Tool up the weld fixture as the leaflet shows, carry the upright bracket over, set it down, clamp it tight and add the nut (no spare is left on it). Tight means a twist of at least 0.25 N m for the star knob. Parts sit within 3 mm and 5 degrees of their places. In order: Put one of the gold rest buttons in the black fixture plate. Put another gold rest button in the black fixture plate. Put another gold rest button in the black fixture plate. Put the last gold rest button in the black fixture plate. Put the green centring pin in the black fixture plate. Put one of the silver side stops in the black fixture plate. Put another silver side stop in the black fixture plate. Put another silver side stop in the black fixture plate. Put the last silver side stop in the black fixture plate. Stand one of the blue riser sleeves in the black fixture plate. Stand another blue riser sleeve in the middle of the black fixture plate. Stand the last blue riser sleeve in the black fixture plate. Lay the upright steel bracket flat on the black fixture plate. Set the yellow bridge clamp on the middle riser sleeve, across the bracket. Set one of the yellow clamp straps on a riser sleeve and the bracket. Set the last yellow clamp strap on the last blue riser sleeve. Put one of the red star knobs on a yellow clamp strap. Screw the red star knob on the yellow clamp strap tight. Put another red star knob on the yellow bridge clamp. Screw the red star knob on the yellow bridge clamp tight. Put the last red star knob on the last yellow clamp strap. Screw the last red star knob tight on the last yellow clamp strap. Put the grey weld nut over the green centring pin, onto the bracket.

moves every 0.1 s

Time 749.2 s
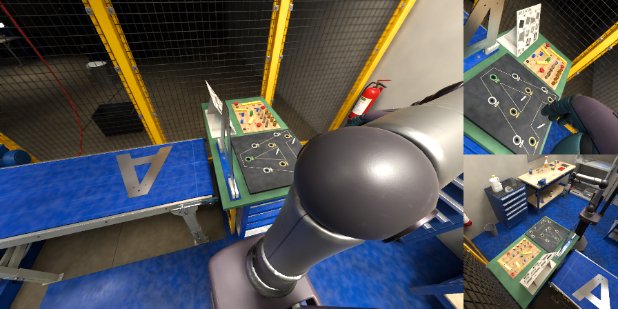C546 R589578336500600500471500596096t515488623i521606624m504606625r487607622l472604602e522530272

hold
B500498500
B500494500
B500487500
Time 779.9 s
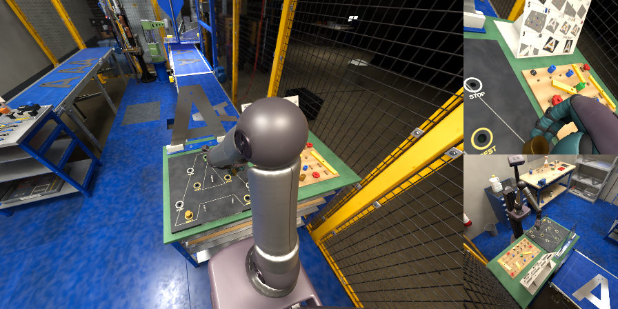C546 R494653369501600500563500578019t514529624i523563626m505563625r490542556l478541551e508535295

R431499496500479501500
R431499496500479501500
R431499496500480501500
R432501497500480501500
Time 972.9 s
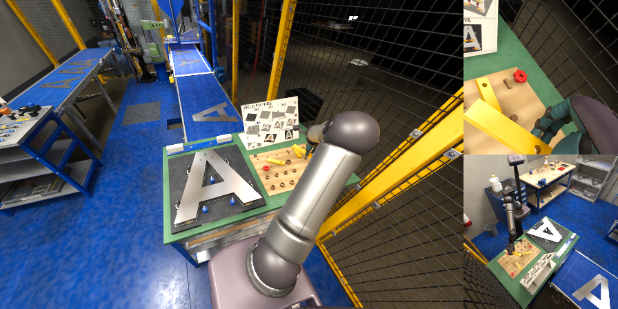C546 R600658403500600499574501567020t514528624i524563626m506563625r490543556l478542551e558554317

R426497483500482501500e471476484
R426497483500482501500t504531488m500486494e469478485
R427497482499482500500
R427497482499482500500
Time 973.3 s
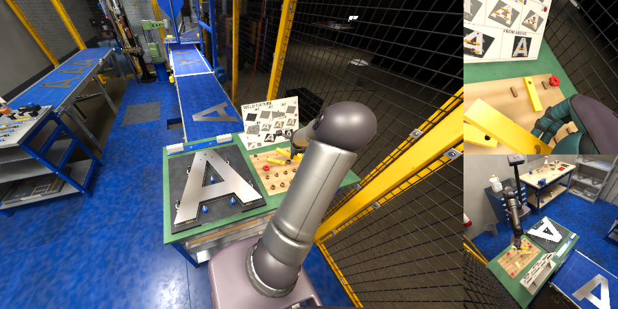C546 R577657398500600499559501581020t514528624i524563626m506563625r490543556l478542551e548546312

R427498482499482501500t504530489i498484494m499487494
R427498482499482501500
R427498483499482501500t503528490i498485495
R427498483499482501500e474489489
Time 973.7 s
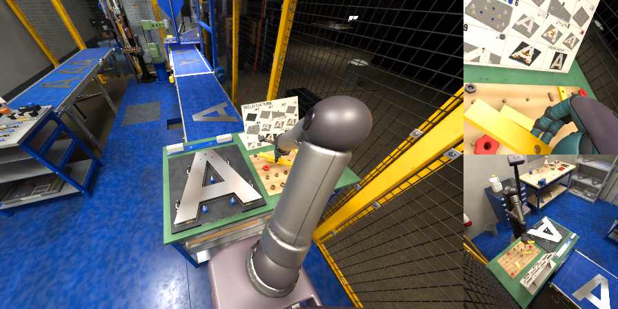C546 R553657393500600498541502591020t514528624i524563626m506563625r490543556l478542551e540541307

R426498483500481501500e474490490
R427498482500482501500
R427498482499482501500
R428498482499482501500
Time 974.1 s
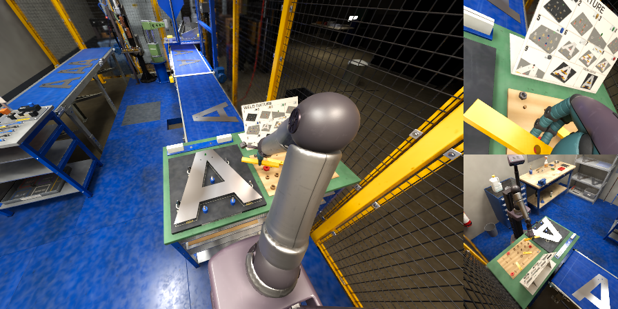C546 R529657388500600497522503598020t514528624i524563626m506563625r490543556l478542551e531538304

R427498483499482500500t504527490i497486495m500488494
R427498483499482500500
R427498483500482501500
R428498482499482501500t503528490i498485495e483500499
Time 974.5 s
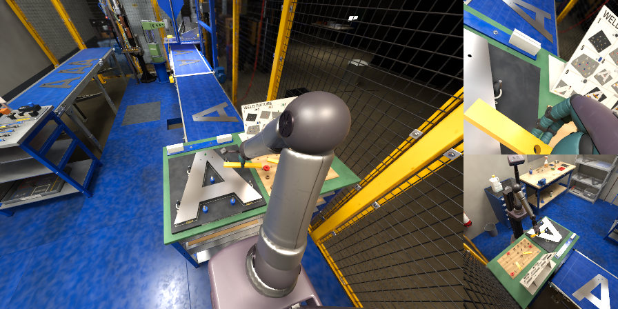C546 R505656383500600496501504600020t515528624i523563626m506563625r490543556l478542551e526537302

R428498482500482501500t503529489i498484494m499487494e483501502
R427498483499481501500e485502505
R428499483499482501500e487504509
R431504484499482501500e484507513
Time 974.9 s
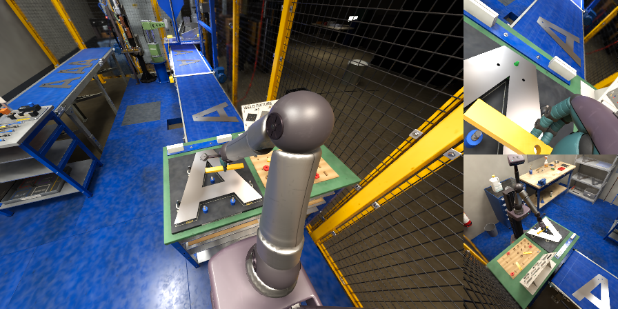C546 R482656378501600496481504598020t515528624i524563626m505563625r490543556l478542551e521537303

R437511485500484501500e479509517
R455520489500489501500e474511519
R473525493500493500500e472511517
R489520496500497500500e479509511
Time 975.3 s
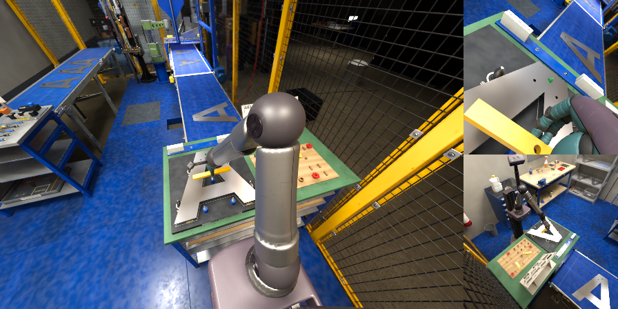C546 R467663374501600495469505595020t515528624i524563626m505563625r490543556l478542551e514540309

R497511497
hold
hold
hold
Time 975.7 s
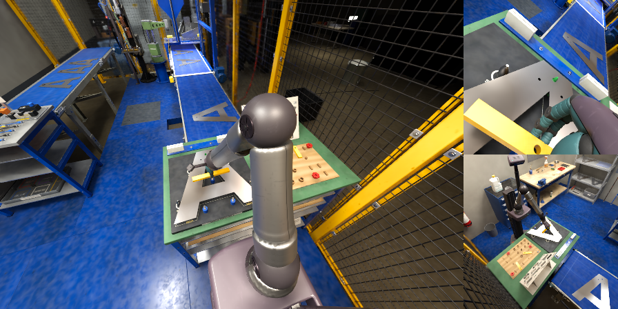C546 R467665374501600496468505595020t514528624i524563626m505563625r490543556l478542551e511541310

hold
R502504500
R503508500500501500500
R503512500
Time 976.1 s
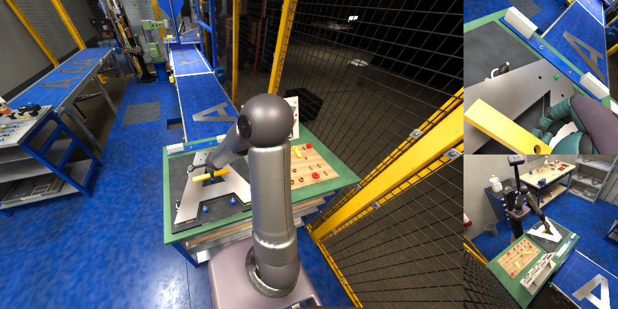C546 R467667374501600495468505595020t514528624i524563626m505563625r490543556l478542551e510541311

R502512499
R502509499
hold
hold
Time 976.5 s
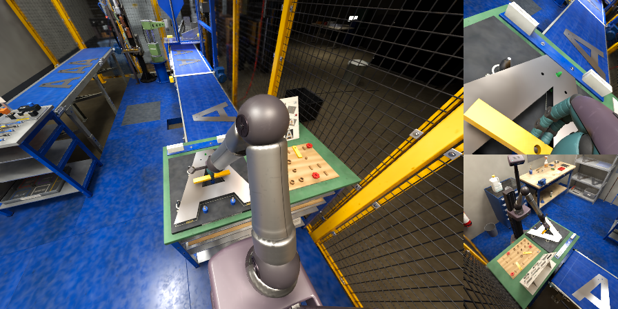C546 R467670374501600495469505595020t514528624i524563626m505563625r490543556l478542551e509543314

hold
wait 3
R502499499
R503500499
hold
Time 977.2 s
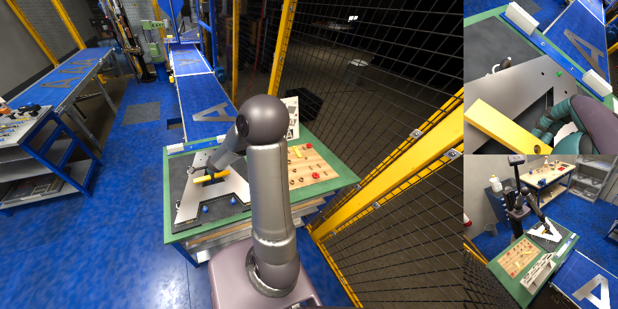C546 R467670374501600495469505595020t515528624i524563626m505563625r490543556l478542551e509543314

hold
hold
hold
R502503499
R502508499
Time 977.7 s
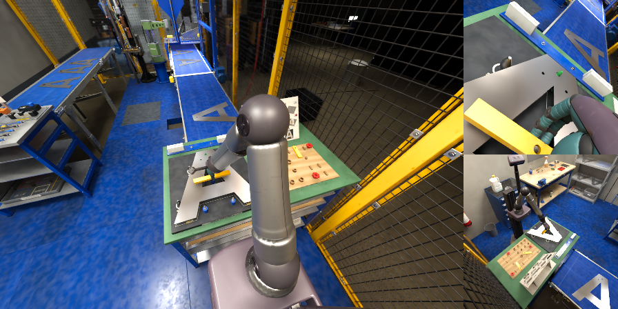C546 R467670374501600495469505595020t515528624i524563626m505563625r490543556l478542551e510543315

R502511499
R502510499
R502506499
hold
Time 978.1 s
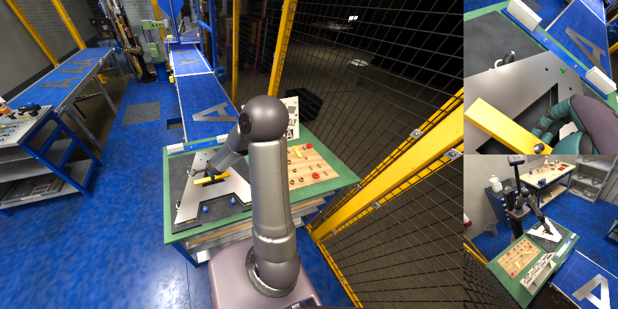C546 R467674374501600495469505595020t515528624i524563626m505563625r490543556l478542551e511546318

R502500499t502530488
hold
hold
R502501499t501523492i498488496m500490496
Rt500508498i499496499m500496499
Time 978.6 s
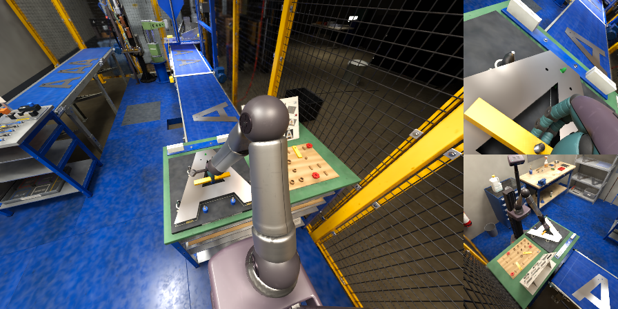C546 R467674374501600496469504595020t515528624i524563626m506563625r490543556l478542551e511546319

Rt500499500i500501500m500501500
R502501499t500497500i500503500m500503500
Rt500496500i500505500m500505500
Rt500495500i500508500m500507500r500500503l500499504
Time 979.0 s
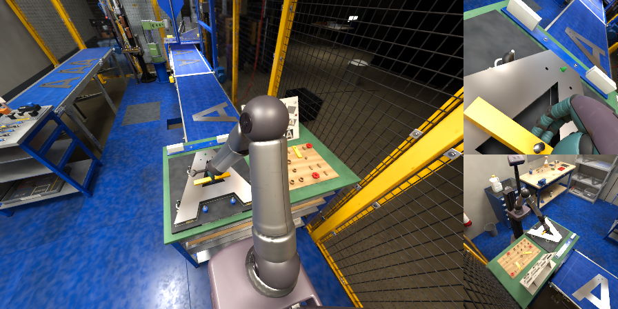C546 R468675374501600496469505595027t515524624i524566626m506566625r490543556l478542551e511546319

Rt500498500i500505500m500505500r500499504l500499503
Rr500498507l501498505
R501497499t500497500i500504500m501504501r499499504l500500503
R501486499r499501503l500500503
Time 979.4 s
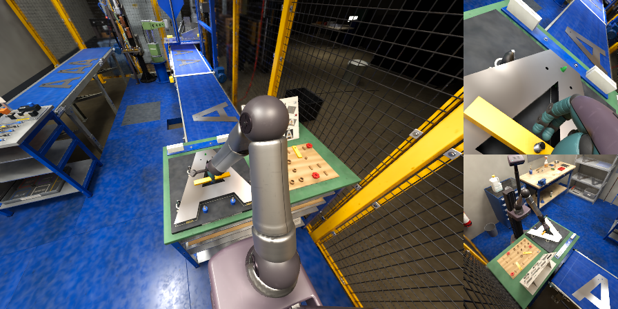C546 R468675374501600495469505595035t515522624i524571626m506571625r490541562l479540555e511546319

R502473499m500503500r500500502l500500502
R504463501r500500502e495480465
R507460503501501501500l500500501e512482471
R513463505501503500500r500499501l500500501e526486479
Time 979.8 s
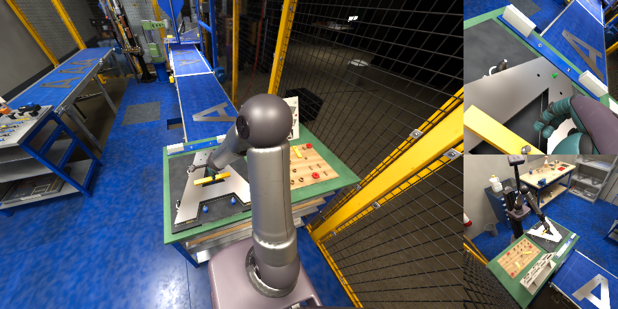C546 R469665375501600496469504595041t515519624i524575626m506575625r490541564l478540558e510541310

R530473511500507499500r500499501e528491487
R547484518500510498500
R561492524501513498500r500500501
R567496527501514498500l501499501
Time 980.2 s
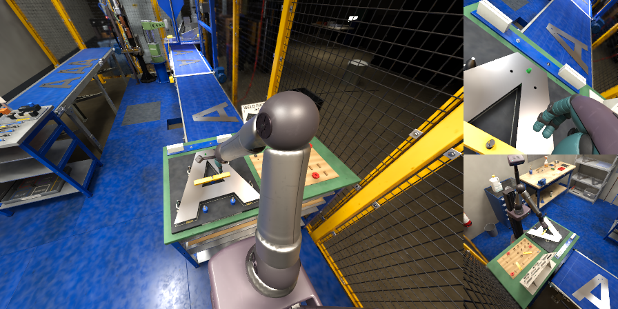C546 R481658380502600496478504598041t515519624i524575626m506575625r490540565l478540559e518538306

R569497527501515498500
R569497527501515498500
R569497527501515497500
R569496528502515497500
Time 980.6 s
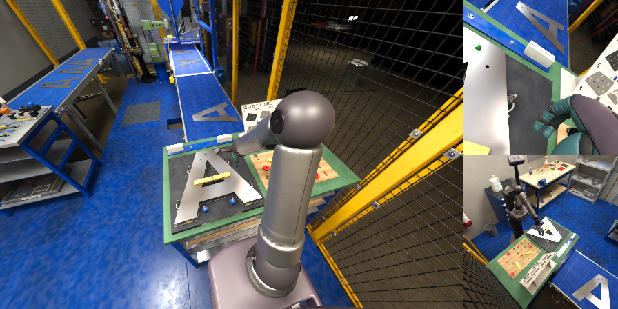C546 R503657389504600497495503600041t515519624i524575626m506575625r490540566l479539560e525539308

R570496528502515497500e516505509
R570497527502515497500e516507510
R569497527501515497500e518508512
R569497527501515497500e519510513
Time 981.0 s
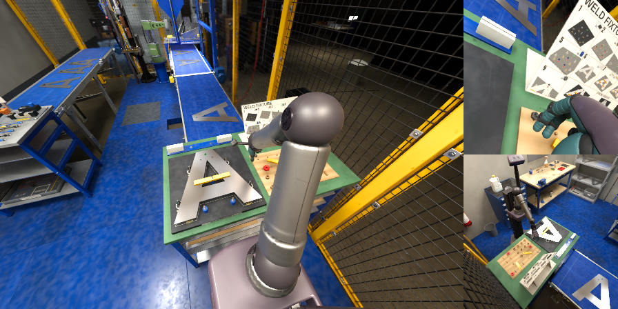C546 R525657399506600497512502599041t515519624i524575626m506575625r490540566l479539560e531541311

R569497528501515498500e520511515
R569498528502515498500e520513516
R567503527502514498500e519516520
R563512524502513497500
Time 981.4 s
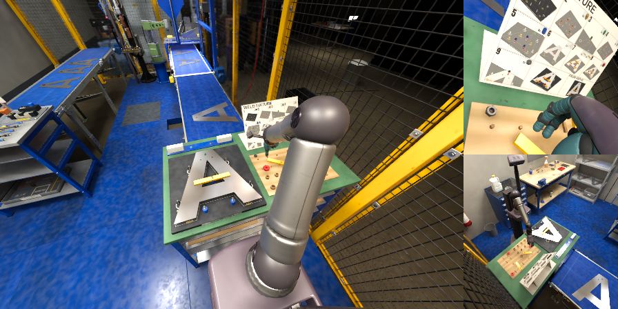C546 R548656408508600497529500596041t515519624i524575626m506575625r490540566l479539560e538545316

R552526518501511498500
R539538512501508498500
R525542506
R513538502
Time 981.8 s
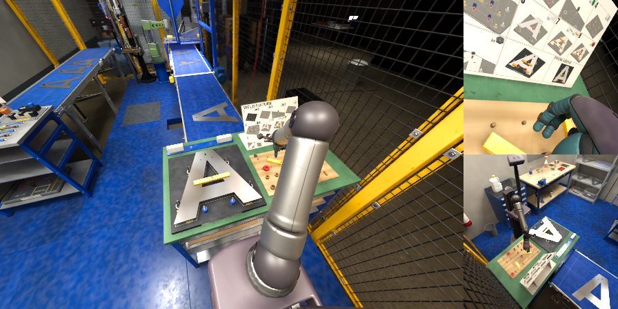C546 R562667413510600497539499592041t515519624i524575626m506575625r490540566l479539560e540553326

R506525499
hold
hold
R500500499
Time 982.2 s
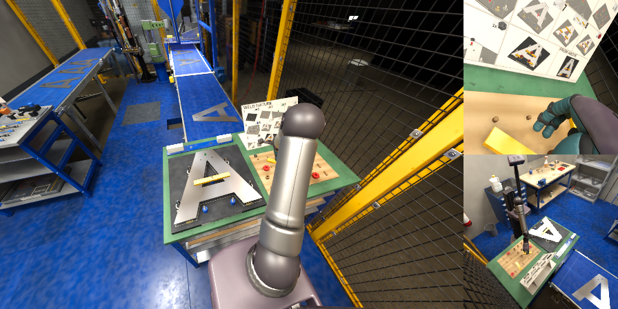C546 R564673413510599497539499592041t515519624i524575626m506575625r490540566l479539560e537556330

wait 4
R499499499
hold
hold
hold
R500511499
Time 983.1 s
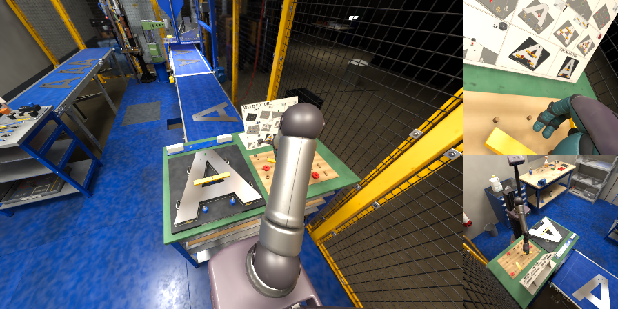C546 R564673413510599497539498592041t515519624i524575626m506575625r490540566l479539560e537556330

R500523499
R500531498
R501530498
R501520498
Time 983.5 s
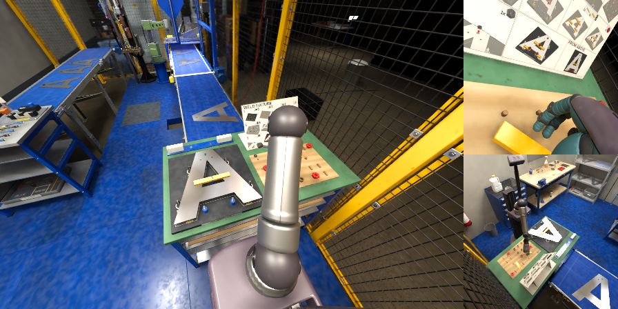C546 R564682413510599497539499592041t515519624i524575626m506575625r490540566l479539560e529562337

hold
hold
Rt500506500i500493500m500494500
Rt500512500i500487500m500488500
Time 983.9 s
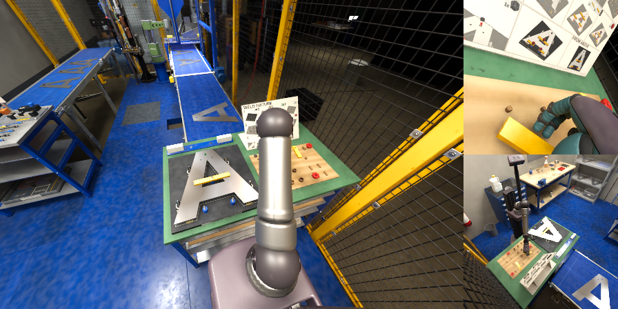C546 R564684413510599497539498592039t515520624i524574626m506574625r490540566l479539560e524564339

Rt500512500i500487500m500488500
Rt500506500i500493499m500495500
Rt501505499i499495499m500498499
Rt502518494i498490496m500493496r500500498l500500498
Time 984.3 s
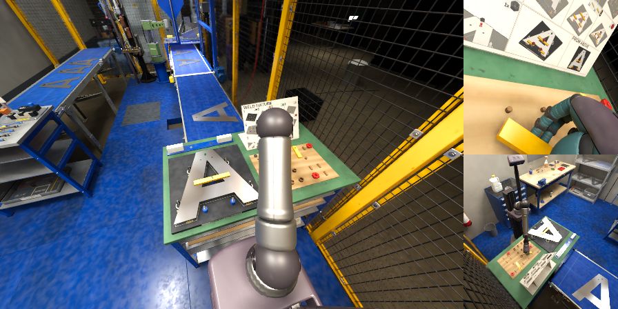C546 R564684413510599497539498592022t515528625i524564626m506565625r490540566l479539559e524564339

Rt504530488i498484494m500487493r500500497
Rt504532486i498482493m499485493r500500497l501500497
Rt504532487i497481494m499484494r500500497
Rr500500497l501501497
Rr500500497
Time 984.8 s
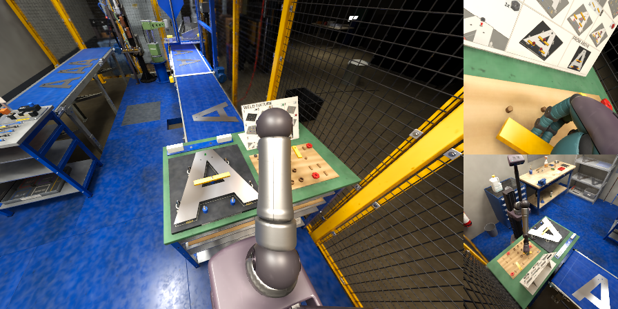C546 R564684413510599497539498592020t515529624i524564626m506564625r490540562l479539556e524564339

Rr500500497l500500498
Rt504530488i498483494m500486494r500501497l500500498
Rt504528489i498484494m500487494l500500498
Rt503527490r500501498l500501498
